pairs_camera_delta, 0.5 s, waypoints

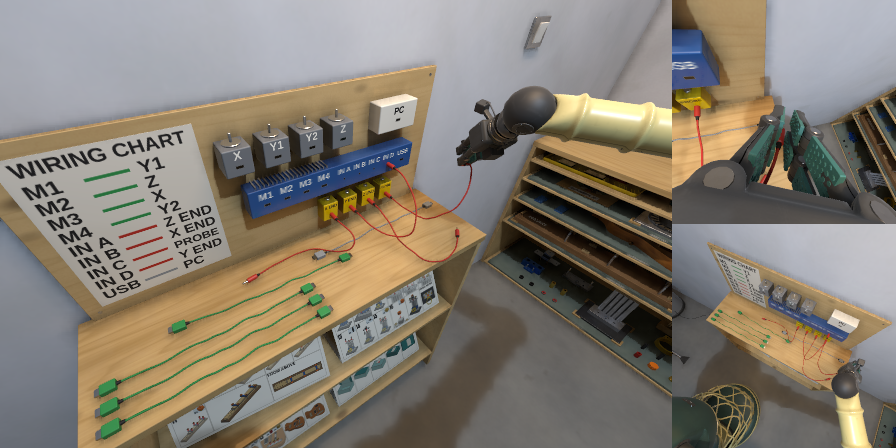R 345 -184 803, -9 13 99, 99 -4 10, 11. Camera 1387, 1 -77 -64

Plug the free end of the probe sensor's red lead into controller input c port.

position x=-169 y=+51 z=-64 rotation rx=+25.4 ry=-22.2 rz=-10.0 grip=-11
